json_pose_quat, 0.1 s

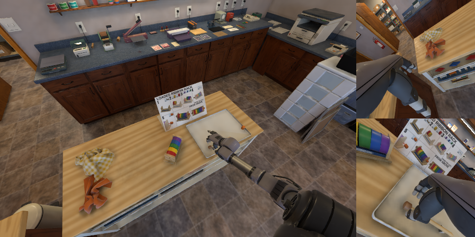R 386 -529 58, 5 -2 -100, 96 -27 5, 42, tips 18 18 125, 23 75 125, 5 75 125, -20 145 97, -44 122 86. L 352 400 224, 0 0 -100, -100 0 0, 96, tips 15 12 123, 26 -105 124, 5 -106 125, -16 -106 122, -40 -102 103. Base. Head -42 52. Camera 216 -50 946, 46 -41 -79, -67 -74 0
{"right": {"position": [0.386, -0.529, 0.058], "rotation": [0.023, 0.795, 0.606, 0.015], "gripper": 0.042, "thumb": [0.018, 0.018, 0.125], "index": [0.023, 0.075, 0.125], "middle": [0.005, 0.075, 0.125], "ring": [-0.020, 0.145, 0.097], "little": [-0.044, 0.122, 0.086]}, "left": {"position": [0.352, 0.400, 0.224], "rotation": [0.000, 0.707, -0.707, 0.000], "gripper": 0.096, "thumb": [0.015, 0.012, 0.123], "index": [0.026, -0.105, 0.124], "middle": [0.005, -0.106, 0.125], "ring": [-0.016, -0.106, 0.122], "little": [-0.040, -0.102, 0.103]}, "base": [0.000, 0.000, 0.000], "head": [-0.733, 0.908]}

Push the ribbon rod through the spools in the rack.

{"right": {"position": [0.386, -0.529, 0.053], "middle": [0.005, 0.076, 0.126], "ring": [-0.020, 0.146, 0.096], "little": [-0.044, 0.122, 0.085]}}
